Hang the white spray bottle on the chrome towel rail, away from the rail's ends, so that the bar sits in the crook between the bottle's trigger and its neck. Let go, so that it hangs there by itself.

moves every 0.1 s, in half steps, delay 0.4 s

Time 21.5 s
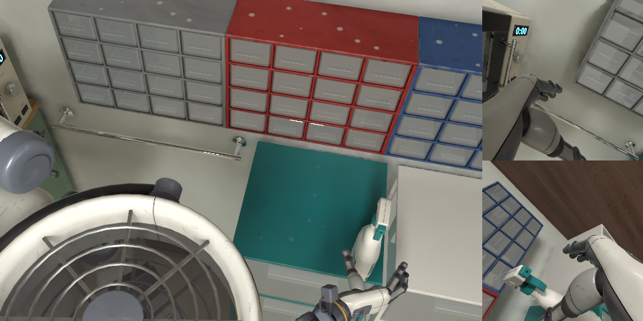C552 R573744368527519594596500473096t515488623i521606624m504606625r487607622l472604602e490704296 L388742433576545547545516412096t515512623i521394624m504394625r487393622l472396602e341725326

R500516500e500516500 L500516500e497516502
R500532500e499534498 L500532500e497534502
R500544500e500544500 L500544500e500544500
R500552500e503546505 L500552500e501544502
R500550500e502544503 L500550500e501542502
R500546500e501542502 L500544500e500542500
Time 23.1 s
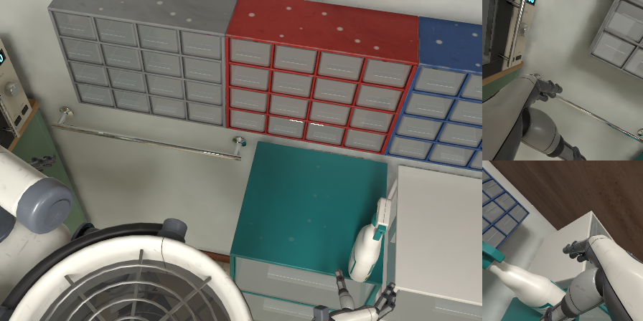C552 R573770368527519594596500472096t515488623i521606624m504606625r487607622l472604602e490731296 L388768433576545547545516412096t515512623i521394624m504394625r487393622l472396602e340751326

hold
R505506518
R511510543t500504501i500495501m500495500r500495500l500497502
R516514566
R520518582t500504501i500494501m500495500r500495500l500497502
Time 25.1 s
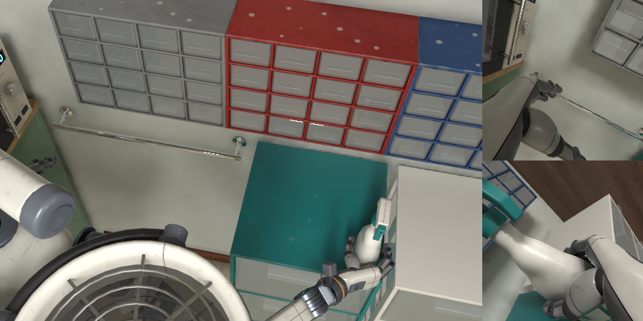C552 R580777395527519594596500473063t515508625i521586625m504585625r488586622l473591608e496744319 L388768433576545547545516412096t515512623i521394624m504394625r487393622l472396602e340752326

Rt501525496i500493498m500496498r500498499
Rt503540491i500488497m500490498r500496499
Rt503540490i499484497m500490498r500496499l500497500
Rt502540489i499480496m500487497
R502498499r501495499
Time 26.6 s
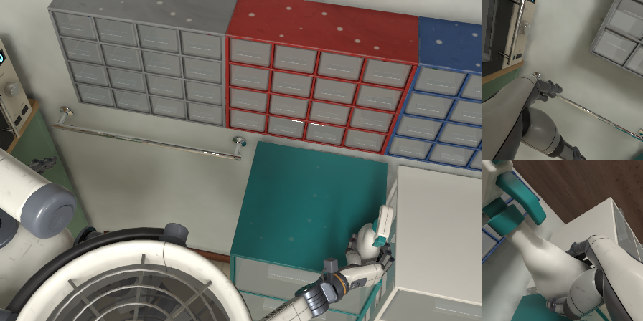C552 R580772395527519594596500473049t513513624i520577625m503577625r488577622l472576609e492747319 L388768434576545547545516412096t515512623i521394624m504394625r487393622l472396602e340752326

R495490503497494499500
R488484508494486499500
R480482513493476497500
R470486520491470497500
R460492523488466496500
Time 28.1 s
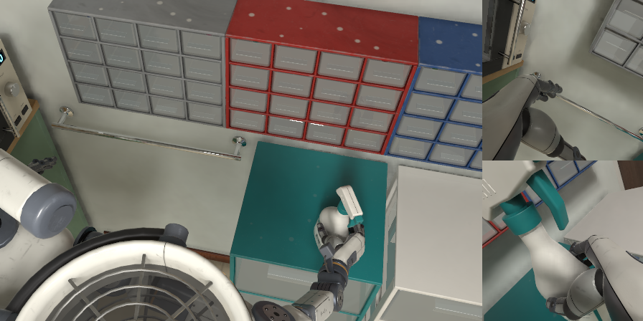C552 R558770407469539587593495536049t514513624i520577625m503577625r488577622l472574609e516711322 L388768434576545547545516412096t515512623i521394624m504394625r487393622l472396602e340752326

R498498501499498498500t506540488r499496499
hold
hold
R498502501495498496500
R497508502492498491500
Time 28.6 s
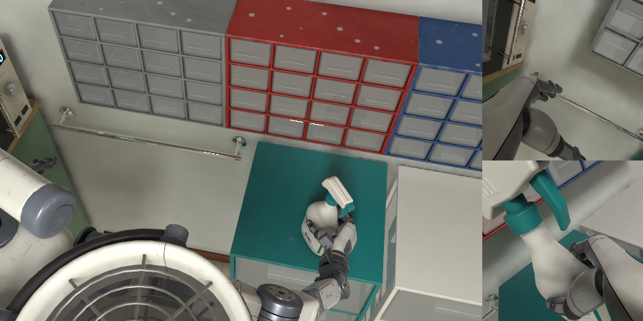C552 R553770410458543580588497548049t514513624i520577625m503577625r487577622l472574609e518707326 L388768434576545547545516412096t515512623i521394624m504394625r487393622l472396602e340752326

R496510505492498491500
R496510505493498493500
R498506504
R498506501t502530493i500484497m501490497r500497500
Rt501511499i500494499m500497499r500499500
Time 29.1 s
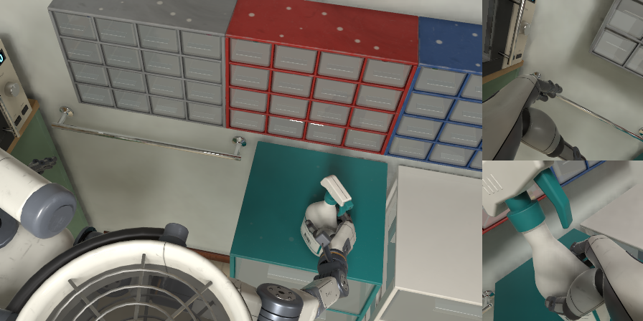C552 R552772410459548578587495549049t516514624i520577625m503577625r487576621l472574609e518707326 L388768434576545547545516412096t515512623i521394624m504394625r487393622l472396602e340752326

Rt500499500i500501500m500501500r500501500l500501500
Rt500497500i500503500m500503500r500504500l500504500
Rt500496499i500505500m500505500r500506500l500506500
Rt500486499i500516500m500516500r500516500l500518499
Rt500484499i501516500m501516500r501516500l500519497
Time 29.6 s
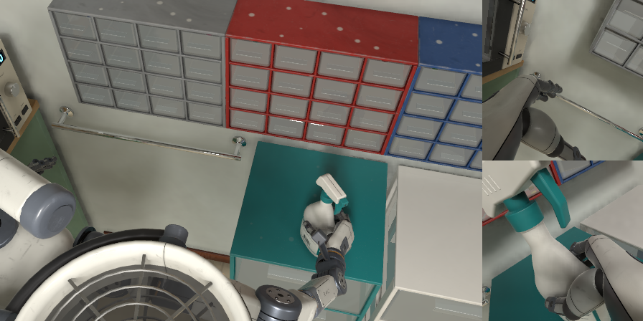C552 R552774411459550577587494550051t516512625i520578625m503577625r486576622l472573609e517709326 L388768433576545547545516412096t515512623i521394624m504394625r487393622l472396602e340752326

Rt500490500i501510500
Rt500498501l500506498
Rt500502501l500501500
Rr500501500l500501500
hold
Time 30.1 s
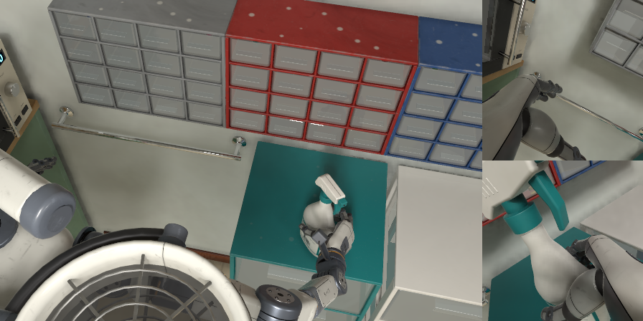C552 R552774411460550576587494550083t515496624i521595625m503594625r487594622l472593607e517709326 L388768433576545547545516412096t515512623i521394624m504394625r487393622l472396602e340752326

Re503492508
Rt500499500i500502500m500502500r500502500l500502499
R505494490499502503500t500491498i500507500m500510500r500508500l500508496e508472516
R509490473500504504500m500510500
R511486457499508506500i500507499r500507500e513430553
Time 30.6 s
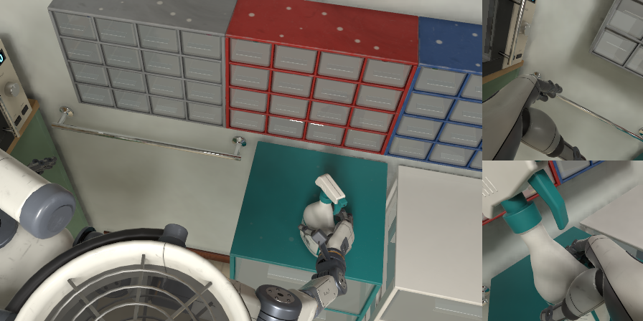C552 R552774411460550576587494550084t515497625i521596626m504596625r487596622l472596606e517709326 L388768433576545547545516412096t515512623i521394624m504394625r487393622l472396602e340752326

R515480445499514506500e509428561 Le500496500
R519476438502518506500t500499500e500440548
R512476437504524507500
R499480439506532506500
R485484448508536505500
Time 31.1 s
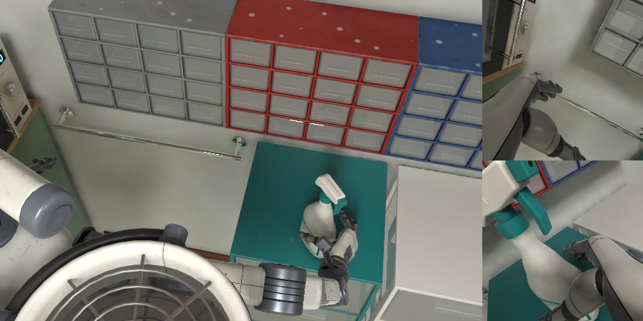C552 R554772403462550578589497545096t515489623i521604625m504606625r487606622l472604602e520698333 L388768433576545547545516412096t515512623i521394624m504394625r487393622l472396602e340751326

R477490458508536505500
R471494466508536502500
R468496473508536502500
R466498481508536502500
R465502487508536502500e501510494
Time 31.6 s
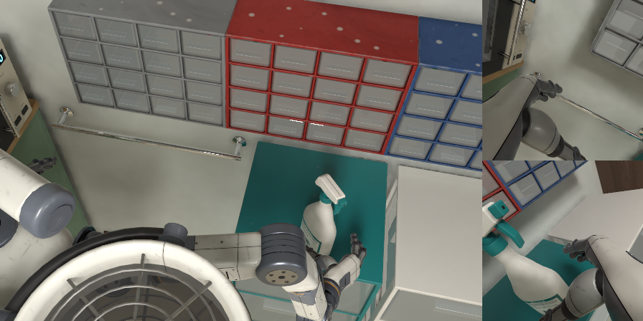C552 R555766388484546588598499518096t515488623i521606624m504606625r487607622l472604602e519685342 L388768433576545547545516412096t515512623i521394624m504394625r487393622l472396602e340751326

R462504493510536501500
R460504497509536499500
R459504503508536497500
R462506508508534497500
R463508512508536497500
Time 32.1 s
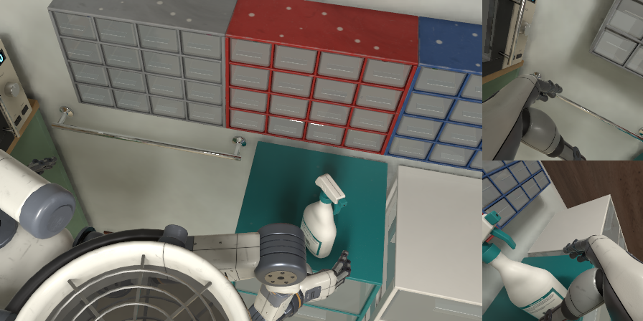C552 R547765382519539590598499480096t515488623i521606624m504606625r487607622l472604602e519685340 L388768433576545547545516412096t515512623i521394624m504394625r487393622l472396602e340752326

R463508517508536497500
R464508518509536496500
R466506522508536495500e463628462
R470508524506536494500e446636475
R473510525506536494500e436630496
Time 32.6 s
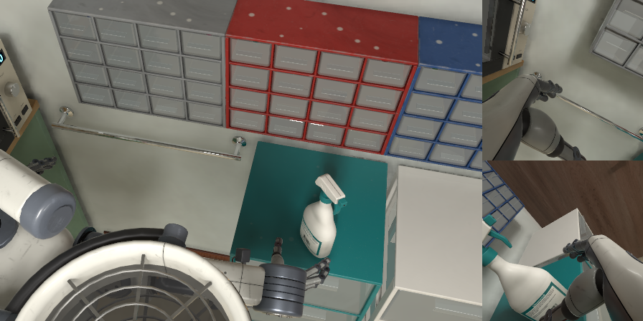C552 R538766384547533582587499450096t515488623i521606624m504606625r487607622l472604602e520697332 L388768433576545547545516412096t515512623i521394624m504394625r487393622l472396602e340752326

R476510530506536494500e425624517
R480510535506536494500e413614530
R482512535506536494500e399606546
R485512536504536495500e400586560
R488512536504534495500e411562572
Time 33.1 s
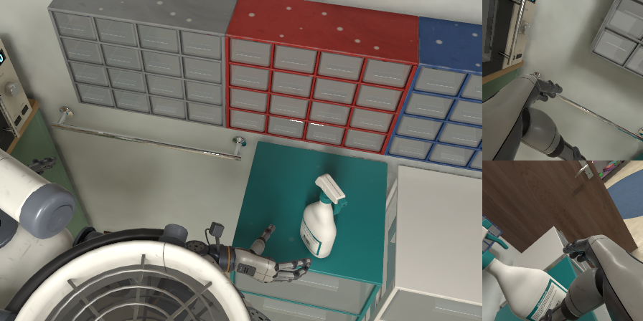C552 R530768390574526562564499424096t515488623i521606624m504606625r487607622l472604602e508732325 L388768433576545547545516412096t515512623i521394624m504394625r487393622l472396602e340751326

R490512533504532495500e425538575
R493510526502524496500e447520561
R493506519502516499500e466510543
R497502509
hold
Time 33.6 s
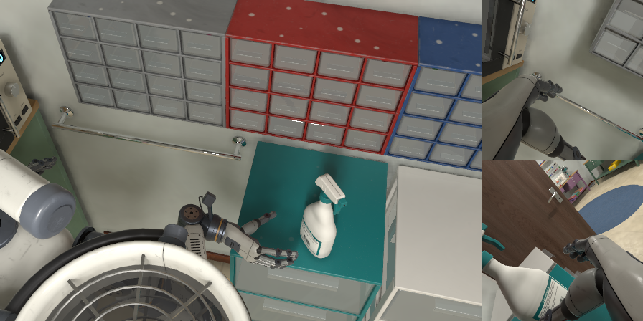C552 R527771399592519535535500406096t515488623i521606624m504606625r487607622l472604602e483757340 L388768433576545547545516412096t515512623i521394624m504394625r487393622l472396602e340752326

hold
hold
hold
hold
hold
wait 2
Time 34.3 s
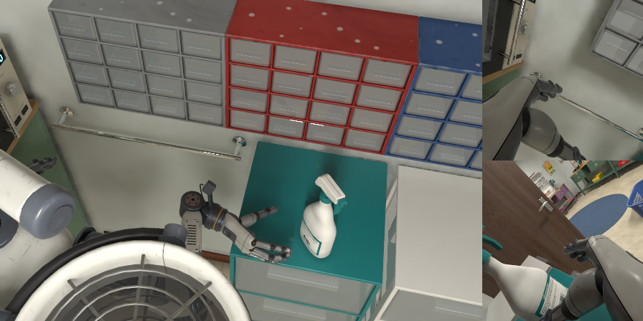C552 R526772402595518525526500403096t515488623i521606624m504606625r487607622l472604602e475760350 L388768433576545547545516412096t515512623i521394624m504394625r487393622l472396602e340752326

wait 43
Rt500499500i500501500
Rt500493498i500508497m500505498r500502499
Rt500485492i500516490m500512493r500509495l499505497
Rt502481488i500520486m500518488r500513492l499509494
Rt499484487m500517486r500520485l498516486
Rt499490491i500509492m500512490l498516485
Rm500507494r500510492
Rt498499498r500504497
Rt499500499l500503496
R509502503t501500499i500500499
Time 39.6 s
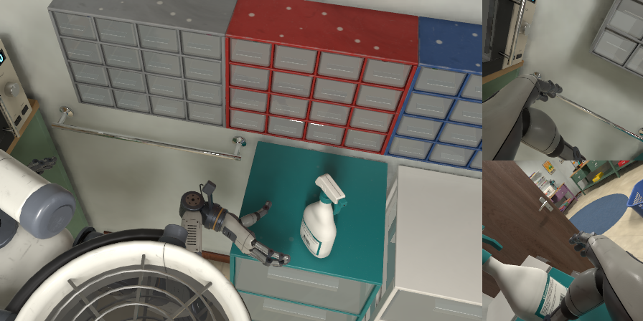C552 R526772402595518525526500403096t516468611i521626611m504624614r487621613l471613596e475760350 L388768433576545547545516412096t515512623i521394624m504394625r487393622l472396602e340752326

R528506510e493500512
R552508518499498498500t501504505i500494505m500495505r500494505l502495506e487500520
R574512526i500495504e487498532
R581516526i500496504m500495504r500494505e500492540
R580516524t500503503i500496504m500495504r500496503
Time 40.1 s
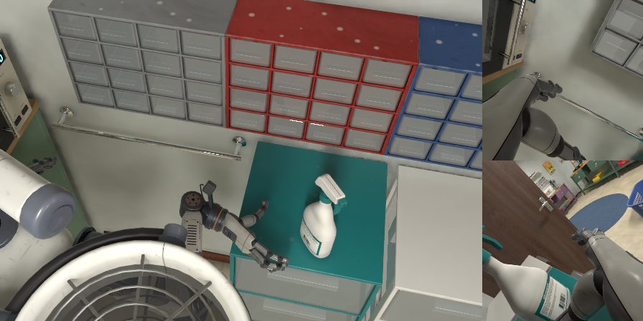C552 R527772402595518525526500403096t514464606i521630607m504631608r487631605l470624585e475760350 L388768433576545547545516412096t515512623i521394624m504394625r487393622l472396602e340752326

R568512520t500503502
R549508513t500504502i500497502
R529506508t500504502i500496502m500498501
R512502504t500501500i500499500m500499500
Rt500501501i500498501m500498501
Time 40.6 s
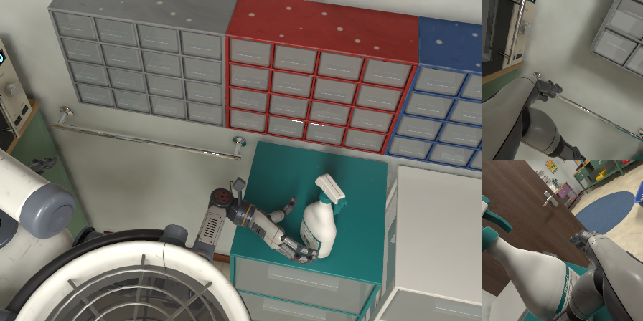C552 R545775408595517526527499404096t515469612i521624612m504625613r487624611l472618591e475758359 L388768433576545547545516412096t515512623i521394624m504394625r487393622l472396602e340752326

Rt500499499i500501499m500501500
Rt500506504i500489507m500489508r500488508l500489509
Rt500512507m500488508l500488509
Ri500489507m500487507r500488508l500489508
Rt500505503i500490505m500487503r500488504l500488507
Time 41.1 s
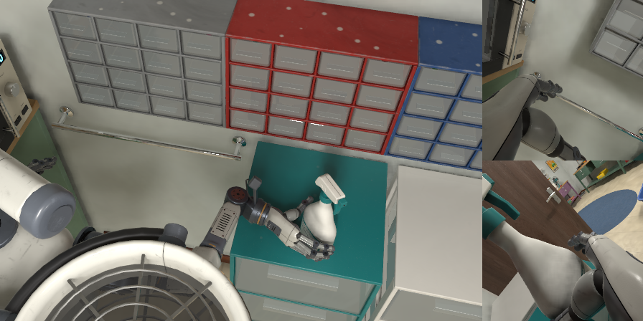C552 R553777410595517526527500404096t515473614i521620615m504621616r487622612l472618591e478755363 L388768433576545547545516412096t515512623i521394624m504394625r487393622l472396602e340752326

Rt501493495i500490503m500488501r500487502l500489505
Rm500488501r500489500l500489505 L500500500
Rt500505502i500501500m500499501r501500500l500503498
Rt500528509i500496502m500498501r500499500
Rt501541509i499487503m500493500r500498501
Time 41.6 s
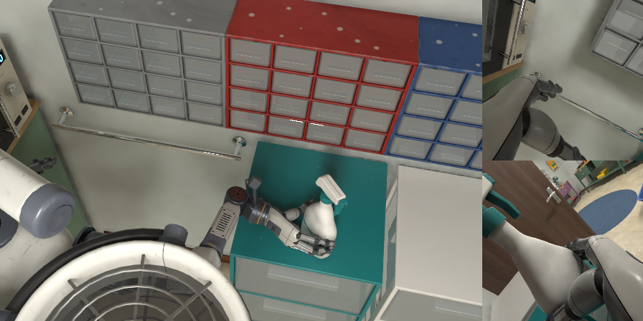C552 R553777411595517526527499404096t514483620i521607623m504606625r487607621l472601604e478755363 L388768434576545547545516412096t515512623i521394624m504394625r487393622l472396602e340752326

Rt502539505i499480503m500486500r500492501
Rt502535503
Rt500531502
R500494500m501484500
R498486501t497530501r501490502
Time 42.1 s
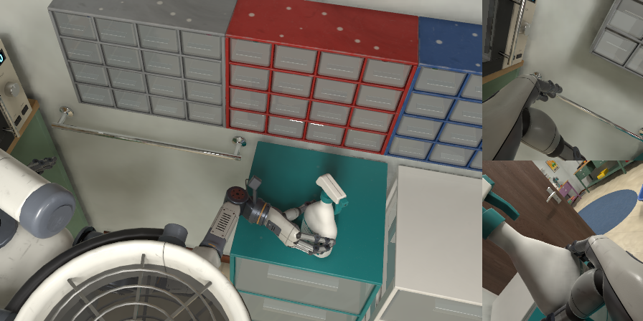C552 R553777411595517526527499404096t515488622i521604625m504602626r487602621l473596607e478755363 L388768434576545547545516412096t515512623i521394624m504394625r487393622l472396602e340752326

R500474500
R500464500i501477504m501482500r501489502l499505498
R500464500502500499500
R498470501t498528502i501477505m501482501r501489502l500502499
R498480501
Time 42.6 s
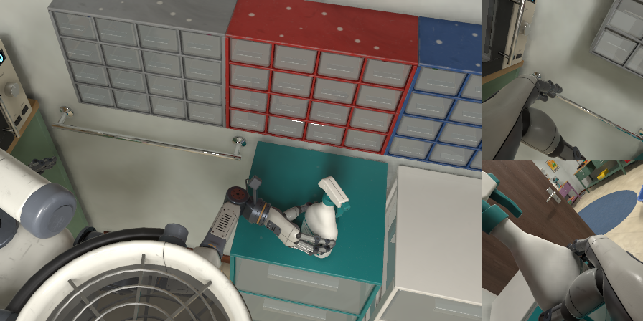C552 R553776410595517526527499404096t516492623i520605624m503603625r487603621l473596606e478756363 L388768434576545547545516412096t515512623i521394624m504394625r487393622l472396602e340752326

R499490498
Rt499527501
hold
hold
R486494504500492500500i500475504
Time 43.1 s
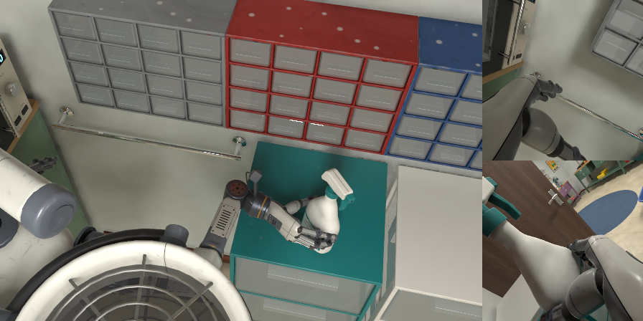C552 R553770411595517527527500404096t514492623i520606624m503604625r487604621l473598605e479756361 L388768434576545547545516412096t515512623i521394624m504394625r487393622l472396602e340752326

R471492507500484500500
R452492510502476499500e492516455
R439490513502470499500t501526501e493516445
R433490515502466499500e490514440
R433490515501464497500e491510442
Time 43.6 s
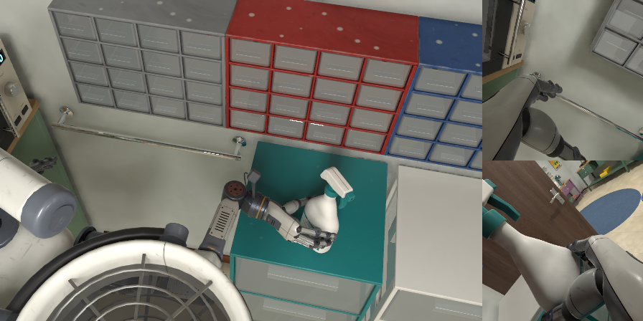C552 R551769411594517530531500405096t513493623i520606624m503604626r487604621l473598606e478756360 L388768434576545547545516412096t515512623i521394624m504394625r487393622l472396602e340752326

R433490515501464497500e493504445
R432488516502462499500e497502447
R432488516502462499500e501498450
R432490516502464499500e504496455
R433490515502464499500
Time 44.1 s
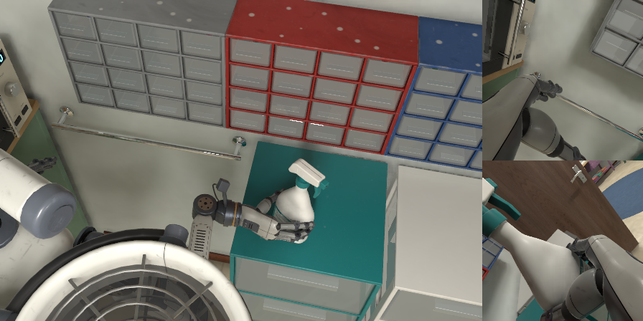C552 R534768416581516557558501418096t514493624i520606624m503604626r487604621l473598606e475760346 L388768434576545547545516412096t515512623i521394624m504394625r487393622l472396602e340752326

R433490515502462499500
R434490516502462499500
R433490517500464500500
R433492517500464500500t500527501i500474504r501488503
R433492517501462497500
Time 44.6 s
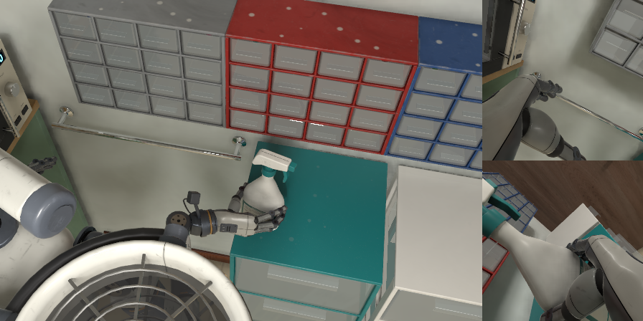C552 R514765421556515581582502443096t514493624i520606624m503604626r487604621l473598606e475760333 L388768434576545547545516412096t515512623i521394624m504394625r487393622l472396602e340752326

R434490516502462499500e525486486
R434490516502464499500e527486490
R434490519502464499500r502489502
R434490519502462499500
R435490518500462500500
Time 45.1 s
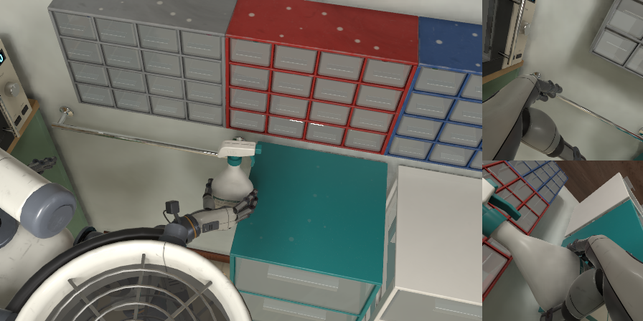C552 R495764427524514596597502475096t514493624i520605624m503604626r486604622l473598606e478757325 L388768434576545547545516412096t515512623i521394624m504394625r487393622l472396602e340752326

R434492516500464500500
R434490519502464499500
R434490519502462499500
R437490520502462499500
R437490520502464499500
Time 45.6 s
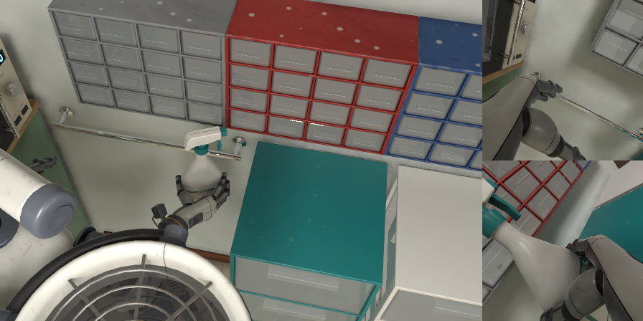C552 R474761433487512598599502513096t514493624i520605624m503604626r487604622l473598606e485753324 L388768434576545547545516412096t515512623i521394624m504394625r487393622l472396602e340752326

R437490520500464500500
R435490521500464500500
R435492521502464499500
R435492521502462499500
R435490521499464498500
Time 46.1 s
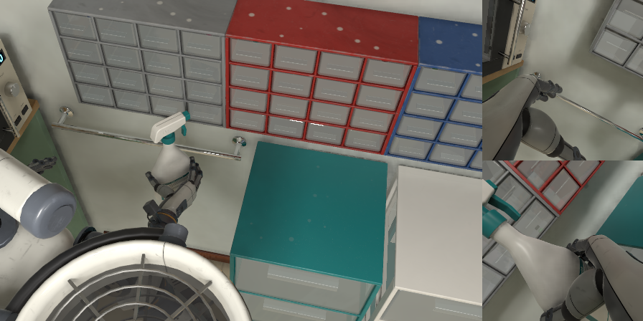C552 R456760438457511589590501544096t514493624i520605624m503604626r487604622l473598606e489752327 L388768434576545547545516412096t515512623i521394624m504394625r487393622l472396602e340752326

R433488522500464500500
R434490524502464499500
R436490522502464499500
R438490521500466500500
R442490521500468500500
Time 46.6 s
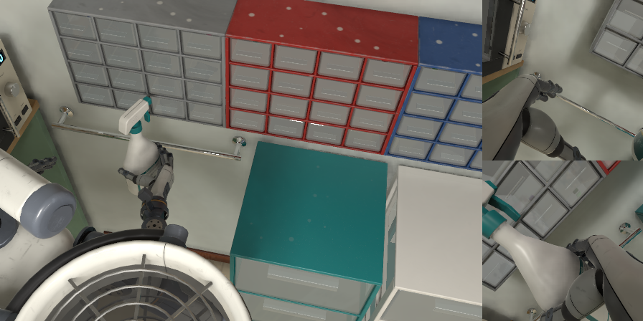C552 R435757444426510567567500574096t514493624i520605624m503604626r487604622l473598606e493751340 L388768434576545547545516412096t515512623i521394624m504394625r487393622l472396602e340752326

R458492516500476500500
R473492510500486500500
R487494506500494500500
hold
hold
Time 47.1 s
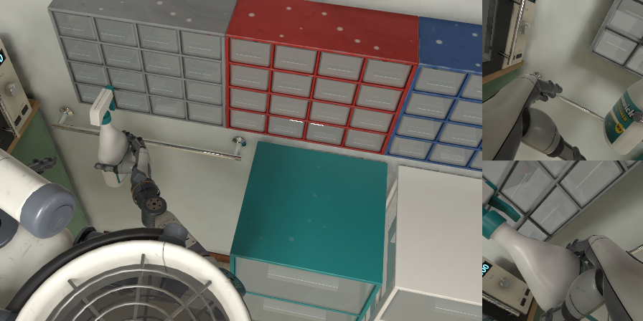C552 R419756449410510543543499590096t514493624i520605624m503604626r487604622l473598606e494749352 L388768434576545547545516412096t515512623i521394624m504394625r487393622l472396602e340752326

hold
hold
hold
R502500499 L500504500
R501508497e500510500 L500512500e500510500
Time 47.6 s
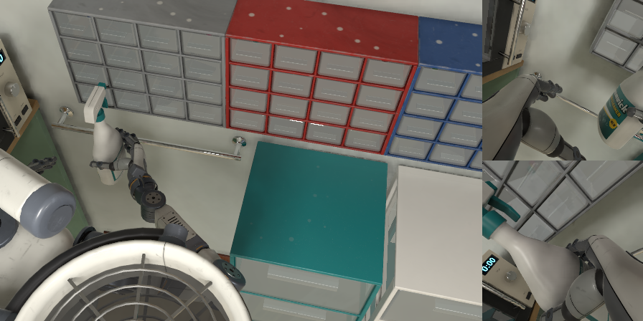C552 R417756450408510539539499592096t514493624i520605624m503604626r487604622l473598606e494748356 L388768434576545547545516412096t515512623i521394624m504394625r487393622l472396602e340752326

R499518498e501520502 L499520498e500522500
R499526498e502528503 L499526498e500530500
R500532500e502532503 L500534500e500536500
R500538500e500538500 L502542499e500540500
R500544500i501475505m502481501r500489502e496544498 L502548499e500540500
R501546497e495544496 L499548498e500540500
R501544497e498544497 L499544498e500540500
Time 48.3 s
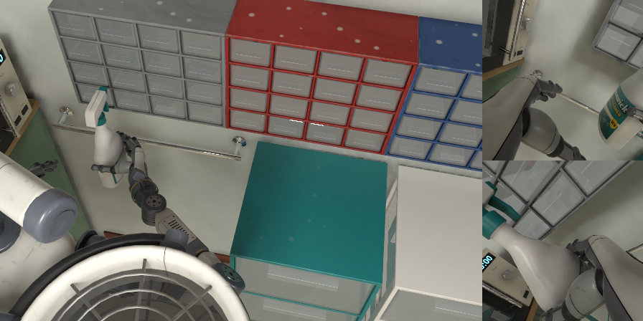C552 R417760449408510539539499592096t514493624i520605624m503604626r487604622l473598606e494753356 L388773434576545547545516412096t515512623i521394624m504394625r487393622l472396602e340756326

R500538500e501540502 L500540500e500542500
R500536500e502538503 L500538500e500542500
R500536500e504538502 L500538500e500540500
R500538500e501538502 L499540498e500540500
R500536500e503538501 L500540500e500540500
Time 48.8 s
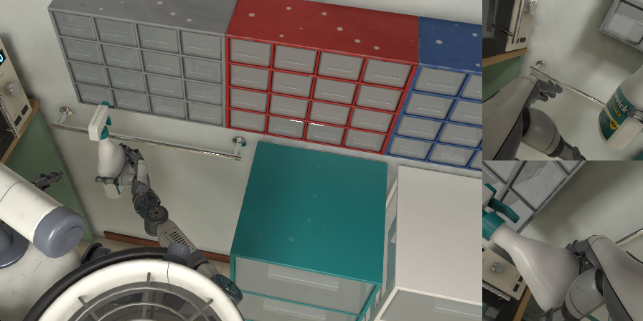C552 R417772449408510539539499592096t514493624i520606624m503604626r486604622l473598606e492765355 L388785434576545547545516412096t515512623i521394624m504394625r487393622l472396602e340767326

R502534499e504536502 L500538500e500540500
R502538499e503538501 L500540500e500540500
R500538500e501538502 L501540497e500540500
R499540498e500542500 L501542497e500540500
R499536498e503540501 L500540500e500542500
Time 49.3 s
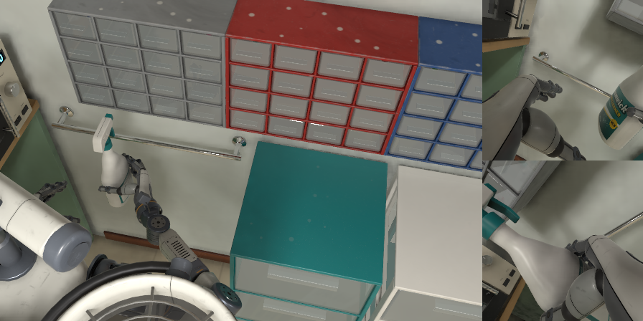C552 R417784450408510539539499592096t514493624i520606624m503604626r486604622l473598606e492778355 L388797434576545547545516412096t515512623i521394624m504394625r487393622l472396602e340780326

R500536500e504538502 L500538500e500542500
R500538500e502538503 L500540500e500542500
R502540499e503538501 L499540498e500540500
R502538499e502538499 L500540500e500540500
R500536500e503538501 L500540500e500540500
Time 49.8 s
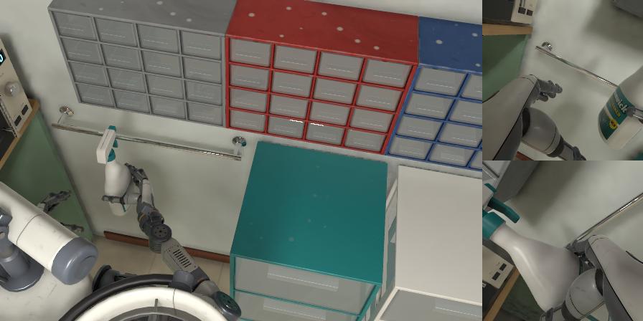C552 R417795449408510539539499592096t514493624i520606624m503604626r486604622l473598606e492787355 L388808434576545547545516412096t515512623i521394624m504394625r487393622l472396602e340789326

R499536498e501538502 L500540500e500540500
R499536498e504538502 L499538498e500540500
R500538500e501540502 L499540498e500542500
R500538500e504540502 L500540500e500542500
R500538500e504538502 L500540500e500542500
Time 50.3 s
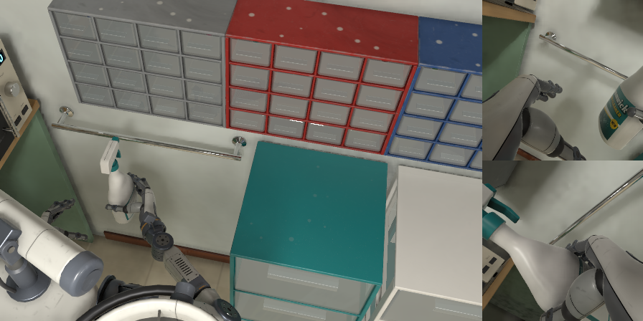C552 R417806450409510539539499592096t514493624i520606624m503604626r486604622l473598606e492798355 L388819434576545547545516412096t515512623i521394624m504394625r487393622l472396602e340800326

R502538499e504538502 L500540500e500542500
R502538499e503540501 L500542500e500542500
R500540500e501540502 L500542500e500542500
R500538500i500474504r502489502e501540502 L502540499e500540500
R500534500e504536502 L502536499e500540500
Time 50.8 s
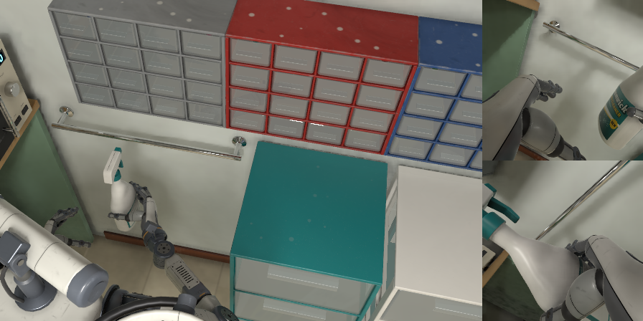C552 R417817449408510539539499592096t514493624i520606624m503604626r486604622l473598606e492810355 L388830434576545547545516412096t515512623i521394624m504394625r487393622l472396602e340812326

R499528498e509532506 L499530498e500540500
R500520500e510524508 L499522498e500534500
R502512499e505516504 L500516500e500522500
Re502506499 Le500508500
hold
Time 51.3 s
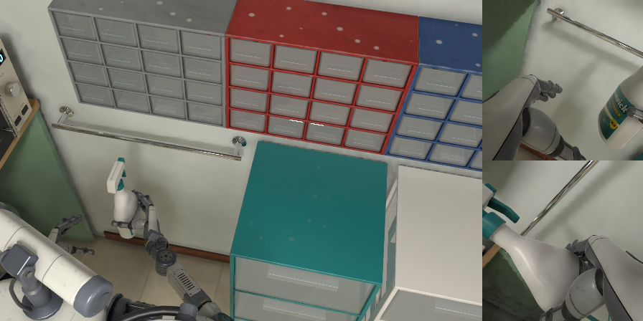C552 R417829449408510539539499592096t514493624i520605624m503604626r487604622l473598606e493823356 L388842434576545547545516412096t515512623i521394624m504394625r487393622l472396602e340825326

hold
hold
hold
R503498519
R507496543
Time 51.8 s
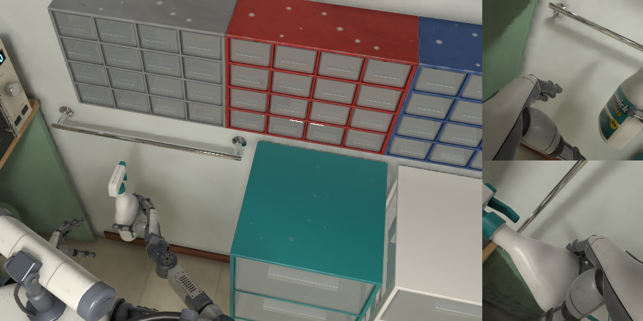C552 R417832449408510539539499592096t514493624i520605624m503604626r487604622l473598606e494825356 L388844434576545547545516412096t515512623i521394624m504394625r487393622l472396602e340828326

R512492566503500501500
R513492580504502502500
R518492586
R518490586501502502500
R517490582
R514494577501502502500
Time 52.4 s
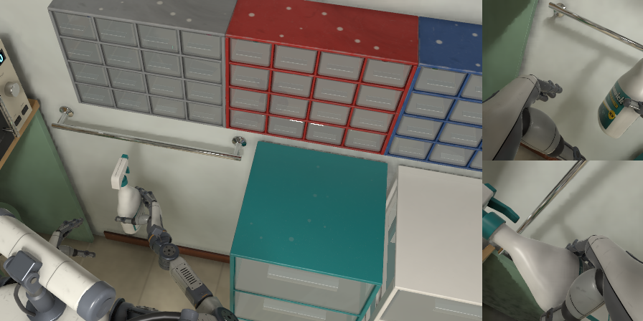C552 R418831458408509539539498592096t514493624i520605624m503604626r487604622l473598606e491824362 L388844434576545547545516412096t515512623i521394624m504394625r487393622l472396602e340828326

R515496567
R511498555
R510498546
R508500538
R507508529
